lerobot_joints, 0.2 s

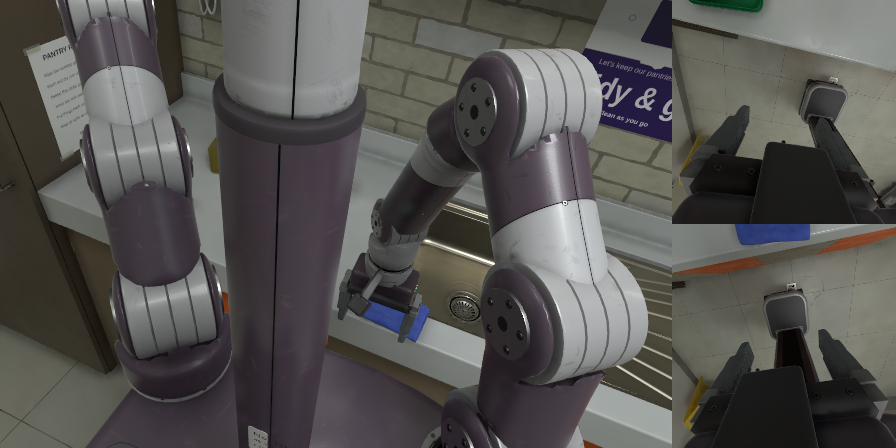R joints -38 11 24 123 0 22 38, 286 -16 207, 0 0 -100, 0 -100 0, 94. L joints 44 31 4 106 0 39 -44, 348 467 236, 0 0 -100, 0 -100 0, 94. Torso joints 880. Base. Camera -196 -61 833, 72 20 -67, 35 -93 11
{"right_j1.pos": -37.6, "right_j2.pos": 11.4, "right_j3.pos": 23.8, "right_j4.pos": 122.8, "right_j5.pos": 0.0, "right_j6.pos": 22.1, "right_j7.pos": 37.7, "right_grip.pos": 100, "left_j1.pos": 44.1, "left_j2.pos": 31.5, "left_j3.pos": 3.9, "left_j4.pos": 105.6, "left_j5.pos": 0.0, "left_j6.pos": 39.1, "left_j7.pos": -44.1, "left_grip.pos": 100, "t1.pos": 880.0, "forward.pos": 0.0, "left.pos": 0.0, "turn_left.pos": 0.0}

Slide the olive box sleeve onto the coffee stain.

{"right_j1.pos": -37.6, "right_j2.pos": 11.4, "right_j3.pos": 23.8, "right_j4.pos": 122.7, "right_j5.pos": 0.0, "right_j6.pos": 22.2, "right_j7.pos": 37.7, "right_grip.pos": 100, "left_j1.pos": 44.1, "left_j2.pos": 31.5, "left_j3.pos": 3.9, "left_j4.pos": 105.6, "left_j5.pos": 0.0, "left_j6.pos": 39.1, "left_j7.pos": -44.1, "left_grip.pos": 100, "t1.pos": 880.0, "forward.pos": 17.0, "left.pos": 54.0, "turn_left.pos": -1.6}
